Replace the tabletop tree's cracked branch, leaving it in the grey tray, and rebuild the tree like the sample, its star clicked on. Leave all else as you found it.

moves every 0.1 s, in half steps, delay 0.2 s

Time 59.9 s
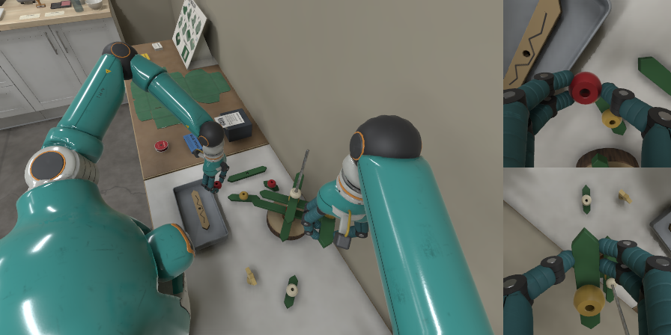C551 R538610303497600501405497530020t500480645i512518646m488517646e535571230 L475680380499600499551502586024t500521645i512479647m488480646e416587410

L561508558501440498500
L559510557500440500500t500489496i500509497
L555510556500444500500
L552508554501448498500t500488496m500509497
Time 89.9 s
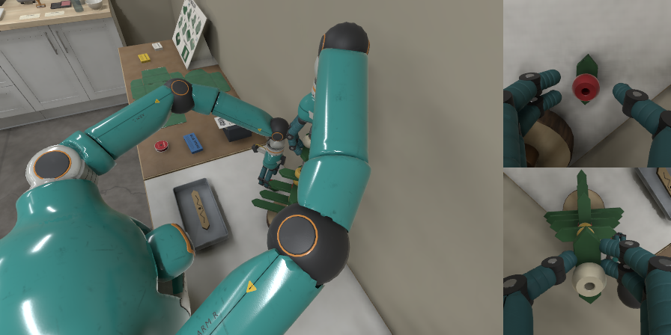C551 R534604351498600503405497531020t500482644i512519646m488519645e518570281 L521688392498600497554503584052t500535646i512466647m488466647e452603396

R502514501 L500536500t500497500i500504500m500503500
R500512500 L500526503t500494499i500505499m500505499
L499514502t500500501i500501500m500501500
Lt500501500
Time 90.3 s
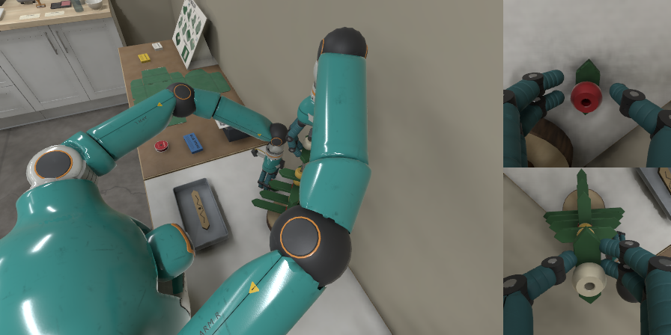C551 R535606351498600503405497531020t500482644i512519646m488519645e519571280 L521694392498600497554504584044t500531645i512470646m488469646e453607396

Li500498500
Lt500501500
R500502500 L501502498t500496500i500504500m500503500
R500504500500500503500 L501508498t500489500i500511500m500511500
R502508501 L503514500t500495499i500504500m500504500
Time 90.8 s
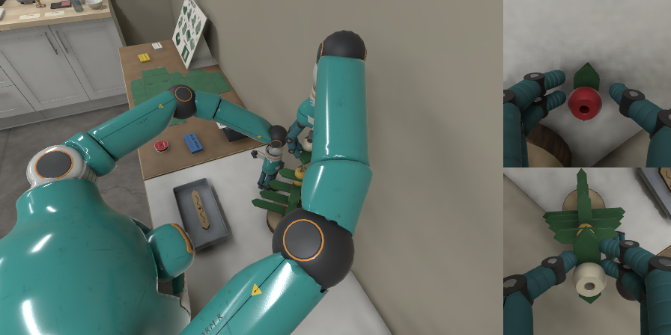C551 R534607351498600503405497531020t500482644i512519646m488519645e519572280 L521696392498600497554503584043t500531645i512470646m488471646e453608396

R500514500 Lt500498500i500502500
R499520502499500502500 L500508497t500496500i500504500m500504500
R500530500 Lt500497501
R500542500e518512486
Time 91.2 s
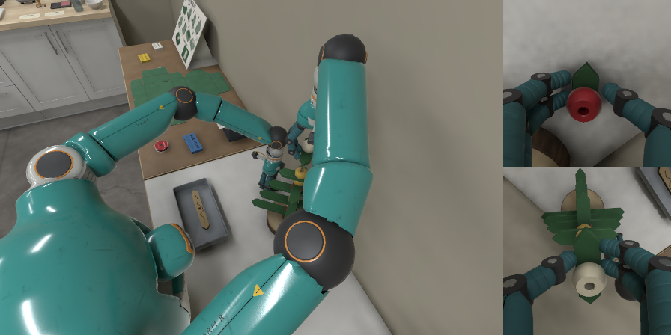C551 R534609351497600503405496531020t500482644i512519646m488519645e520573280 L521697392499600497554503584030t500524644i512476646m488476646e454609395

R501556498e524516483 Lt500499500m500501500
R501564498e525524484 Lt500490497i500507498m500507498
R503550500e519520489 Lt500483493i500513495m500513495
R500532500e511512493 Lt500479492i500515494m500515494
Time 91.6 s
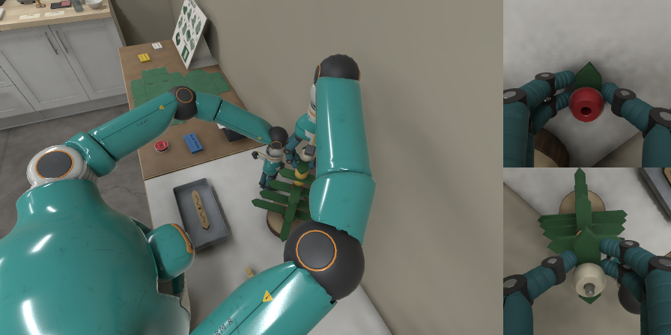C551 R534619351496600503405495531020t500482644i512519646m488519645e524576278 L521697393499600498554502584025t500522645i512480647m488480646e454608396

R500512500 Lt500481493m500514495
Li500515495m500514495
hold
R500500500
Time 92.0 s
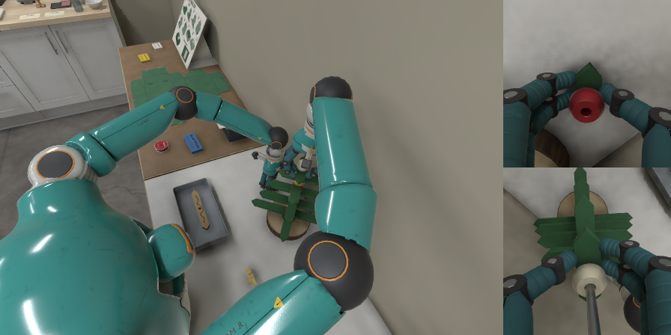C551 R535627351496600503405495531020t500482644i512519646m488519645e526579276 L522697392499600498554503584020t500520644i512482646m488482646e454609396

hold
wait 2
L498504499t500483494i500514495m500513496
L498490499
L498476499
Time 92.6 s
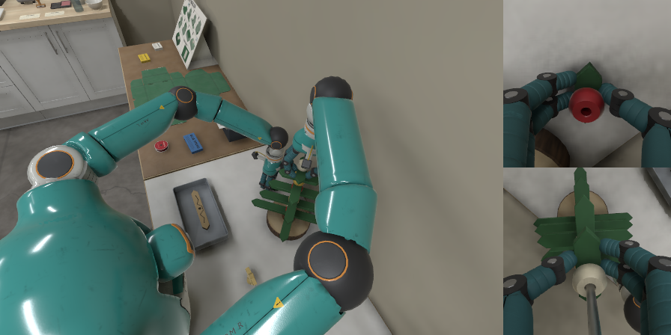C551 R535627351496600503405495531020t500482644i512519646m488519645e526579276 L521697392499600498554503584020t500520644i512482646m488482646e454609396

L500466500t500484494i500513496
L498470499t500485494i500512496m500512496
L500482500t500486495i500511496m500511496
L500494500t500487495i500510496m500510496
